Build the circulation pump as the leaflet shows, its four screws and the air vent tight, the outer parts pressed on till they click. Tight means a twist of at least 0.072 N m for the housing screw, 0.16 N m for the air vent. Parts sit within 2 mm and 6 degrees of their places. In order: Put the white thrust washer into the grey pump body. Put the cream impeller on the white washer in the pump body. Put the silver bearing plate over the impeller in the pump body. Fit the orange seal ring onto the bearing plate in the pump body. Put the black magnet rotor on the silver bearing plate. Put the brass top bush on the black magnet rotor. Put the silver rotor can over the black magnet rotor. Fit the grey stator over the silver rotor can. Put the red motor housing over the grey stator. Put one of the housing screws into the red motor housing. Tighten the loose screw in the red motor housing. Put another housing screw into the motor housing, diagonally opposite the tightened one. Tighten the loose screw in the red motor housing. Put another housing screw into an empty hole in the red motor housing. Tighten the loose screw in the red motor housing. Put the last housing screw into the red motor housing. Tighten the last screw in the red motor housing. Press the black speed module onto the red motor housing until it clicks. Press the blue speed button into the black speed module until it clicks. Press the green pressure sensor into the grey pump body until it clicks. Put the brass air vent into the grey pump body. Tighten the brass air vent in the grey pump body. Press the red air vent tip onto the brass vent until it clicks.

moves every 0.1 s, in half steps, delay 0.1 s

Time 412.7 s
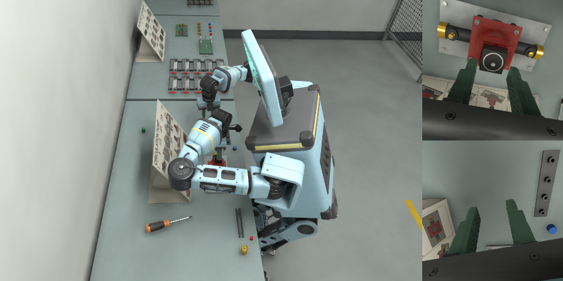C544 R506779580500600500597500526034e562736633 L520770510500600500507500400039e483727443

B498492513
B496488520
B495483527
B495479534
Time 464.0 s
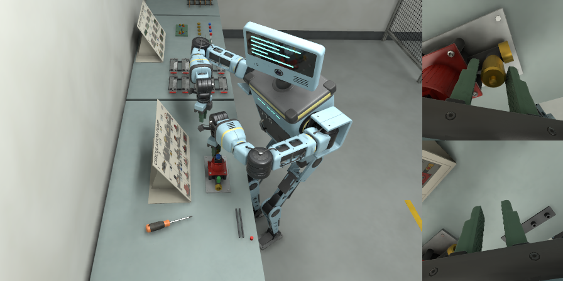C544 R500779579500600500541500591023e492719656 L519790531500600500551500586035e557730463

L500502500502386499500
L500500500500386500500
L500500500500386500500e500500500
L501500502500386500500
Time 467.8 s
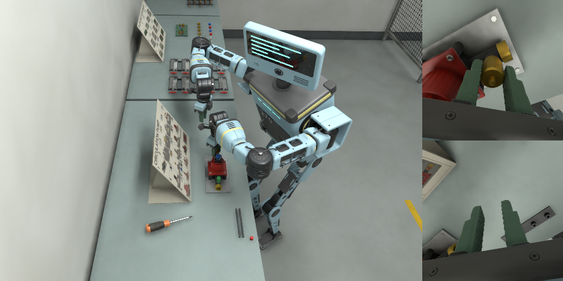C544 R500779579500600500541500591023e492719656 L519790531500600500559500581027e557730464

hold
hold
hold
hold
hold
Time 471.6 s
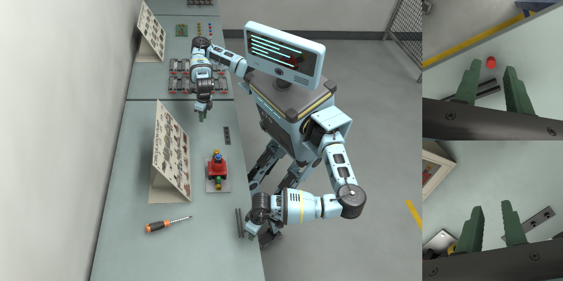C544 R500779579500600500541500591023e492718656 L556797425500600500443500418030e633730423

L497536505
L500526500
L502516499
L500506500
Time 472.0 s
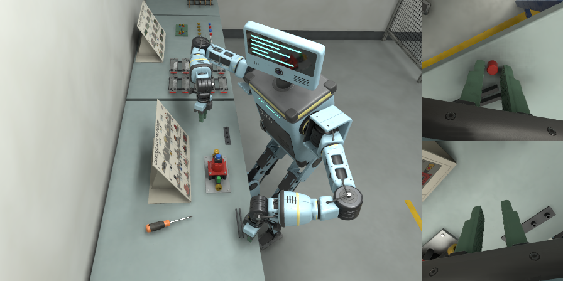C544 R500779579500600500541500591023e492718656 L555804426500600500443500418022e631732423

hold
L500500500500500500485
L500500500
hold
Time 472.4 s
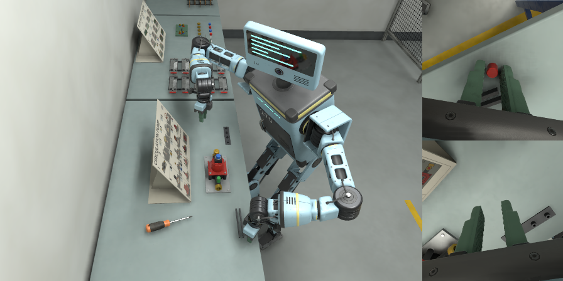C544 R500779579500600500541500591023e492718656 L555805426500600500443500418014e631733423

hold
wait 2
L493470522
L484440546
L475426563e477472498
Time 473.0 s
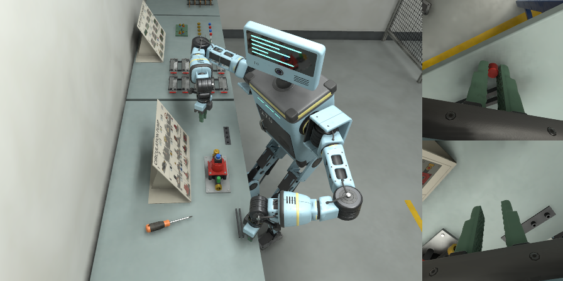C544 R500779579500600500541500591023e492718656 L555802428500600500443500418013e631732423

L473428573e467470499
L472430577e454474502
L470432581e449472505
L470438584
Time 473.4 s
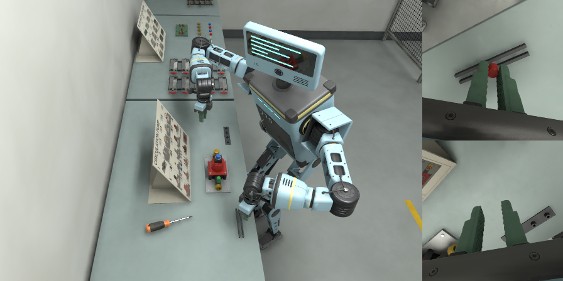C544 R500779579500600500541500591023e492719656 L549786443500600499443499418013e624726423

L468440586
L466444590
L466448592
L467456594e424470526
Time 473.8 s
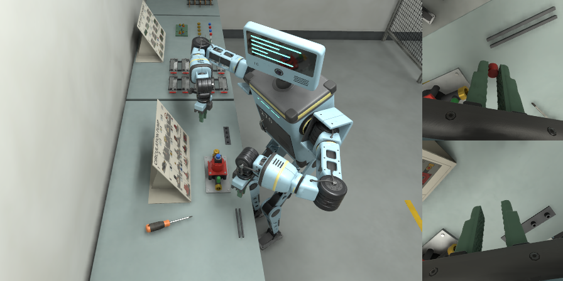C544 R500779579500600500541500591023e492719656 L544774460500600499443499418013e610720425

L466462595e424466531
L463468598e419472538
L463474601e417478545
L464484602e421480549
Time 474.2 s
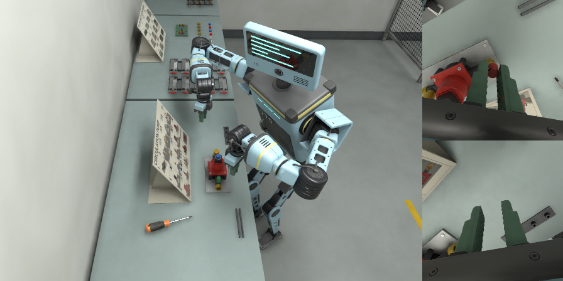C544 R500779579500600500541500591023e492719656 L535764483500600499443499418013e593714432

L464490602e422484557
L464502602e421488565
L464508602
L464516602
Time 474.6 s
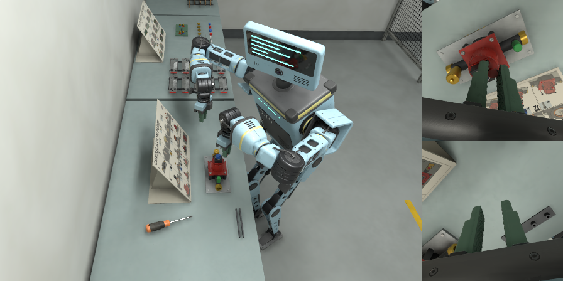C544 R500779579500600500541500591023e492719656 L528762506500600499443500418013e575710445

L466526598
L471544580
L479558558e464528544
L489562530e480530523
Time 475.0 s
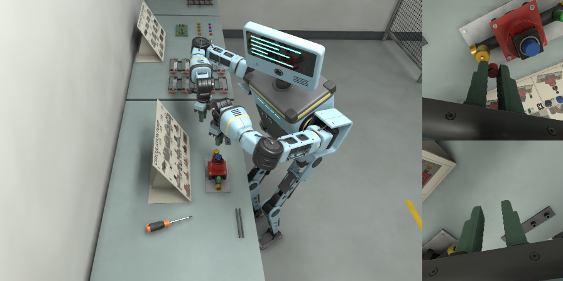C544 R500779579500600500541500591023e492719656 L520768527500600499443499418013e560712461

L498554510e491526508
L500532500e499514498
hold
L500500500
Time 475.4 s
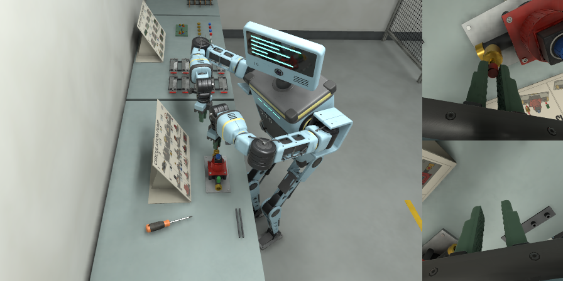C544 R500779579500600500541500591023e492719656 L519779531500600500443500418013e557718464

hold
L500500500
L500506500
L500514500
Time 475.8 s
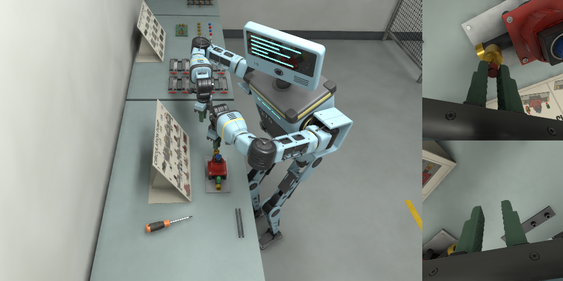C544 R500779579500600500541500591023e492719656 L519779531500600500443500418013e557718464

L500520500
L499520498
L500516500
L500512500
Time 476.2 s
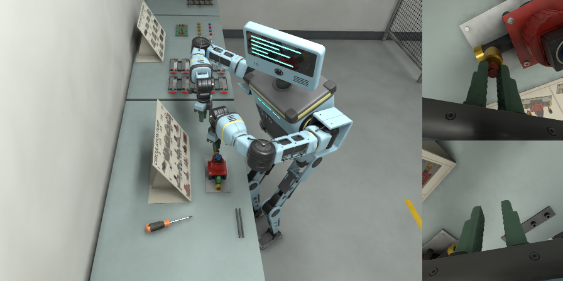C544 R500779579500600500541500591023e492719656 L519783531500600500443500418013e557720464

hold
hold
L500512500
L500518500
L499522498
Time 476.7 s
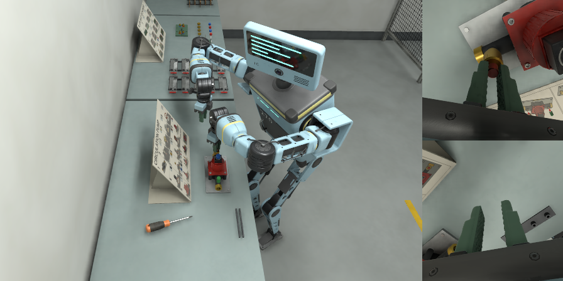C544 R500779579500600500541500591023e492719656 L519784531500600500443500418013e557720464

L497524500
hold
hold
L499508498
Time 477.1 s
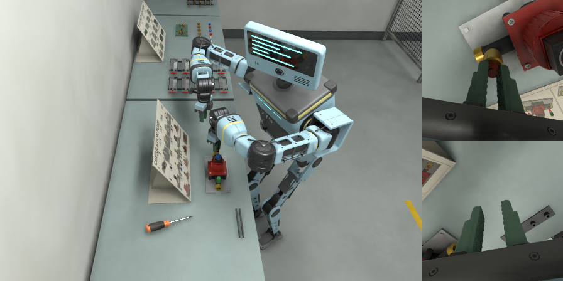C544 R500779579500600500541500591023e492719656 L519784531500600500443500418013e557721464

L499496498
L497492500
hold
hold
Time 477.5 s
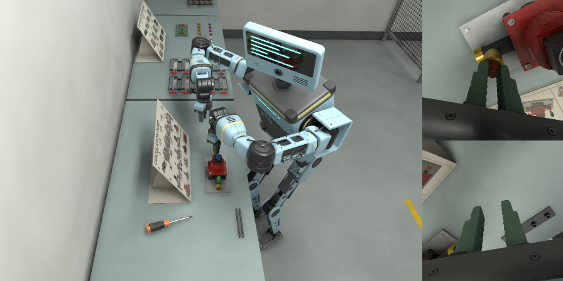C544 R500779579500600500541500591023e492719656 L519784531501600500443500418013e557721464

hold
L497492500501500502510
L497492500501500502506
L500494500
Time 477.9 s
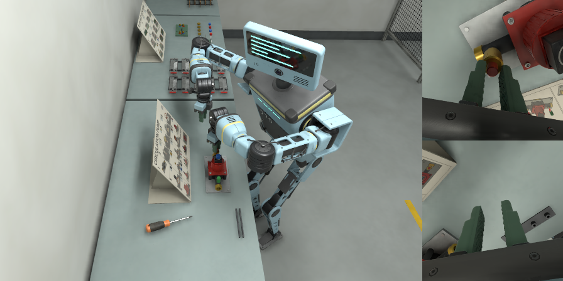C544 R500779579500600500541500591023e492719656 L519783531500600500443500418023e557721464

hold
hold
hold
L502468493
L504434483e512460490
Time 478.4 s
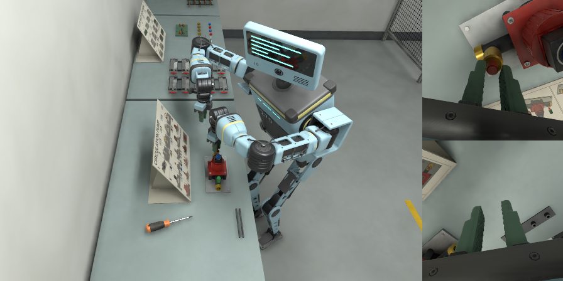C544 R500779579500600500541500591023e492719656 L519782531500600500443500418019e557720464

L506422461e526452472
L510426438500500500531
L514434422
L515442413
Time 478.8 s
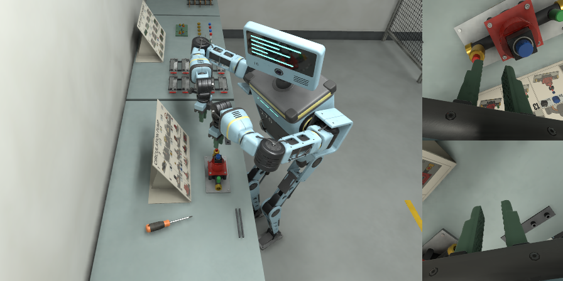C544 R500779579500600500541500591023e492719656 L521766521499600500443500418033e563711457

L514450409
L514458406
L516472402e560490451
L516484399
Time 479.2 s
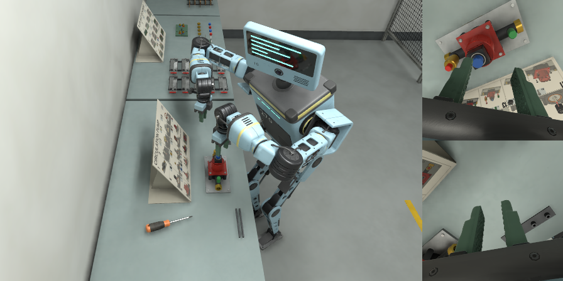C544 R500779579500600500541500591023e492719656 L524755500499600500443500418050e575708445

L516498402
L515512408
L513520426499500498500
L508524448
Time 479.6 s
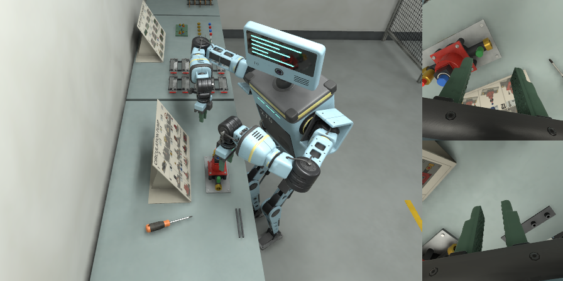C544 R500779579500600500541500591023e492718656 L527755479500600500443500418050e588710435

L503516473
hold
L500502500
hold
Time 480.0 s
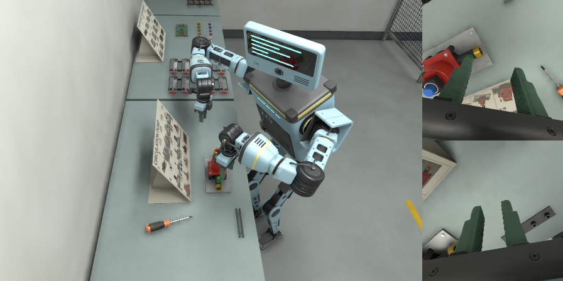C544 R500779579500600500541500591023e492718656 L528758474500600500443500418050e592713432

hold
hold
hold
hold
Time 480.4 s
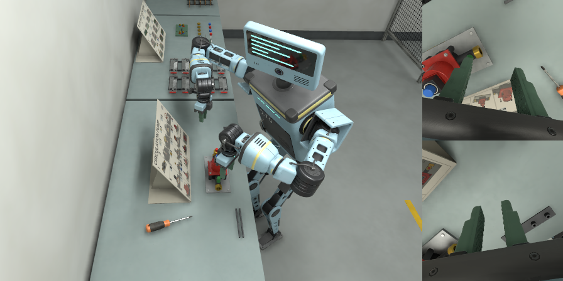C544 R500779579500600500541500591023e492718656 L528758474500600500443500418050e592713432

hold
hold
hold
hold
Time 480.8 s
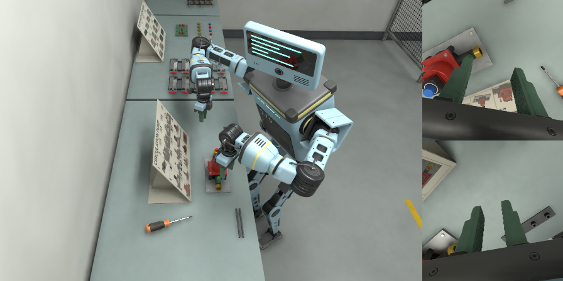C544 R500779579500600500541500591023e492718656 L528758475500600500443500418050e592713432

done
